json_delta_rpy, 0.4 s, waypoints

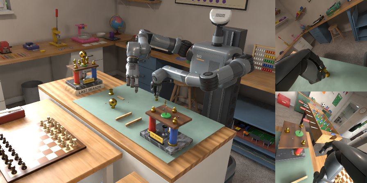R 655 -109 251, 0 0 -100, 71 71 0, 40, tips 17 8 117, 27 85 118, 6 44 75, -13 40 66. L 301 -262 54, -3 -5 -100, 61 79 -6, 7, tips 17 -36 123, 25 -60 124, 6 -60 124, -13 -40 66. Base. Camera 1521 832 799, -63 -66 -40, -73 68 2

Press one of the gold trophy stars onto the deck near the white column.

{"right": {"grip": 0.42, "thumb": {"thumb_x": -0.2, "thumb_y": -0.1, "thumb_z": -0.4}, "index": {"index_x": -0.2, "index_y": -0.1, "index_z": -0.1}, "middle": {"middle_x": 0.0, "middle_y": 0.1, "middle_z": -0.2}, "ring": {"ring_x": -0.1, "ring_y": 0.0, "ring_z": 0.1}}, "left": {"position": {"x": 0.2, "y": -0.1, "z": -2.2}, "rotation": {"roll": 0.0, "pitch": -0.1, "yaw": 0.0}, "grip": 0.00, "thumb": {"thumb_x": -0.1, "thumb_y": -0.2, "thumb_z": 0.7}, "index": {"index_x": -0.1, "index_y": 4.2, "index_z": -0.4}, "middle": {"middle_x": 0.0, "middle_y": 4.0, "middle_z": 0.1}, "ring": {"ring_x": 0.0, "ring_y": 0.4, "ring_z": 1.0}}}
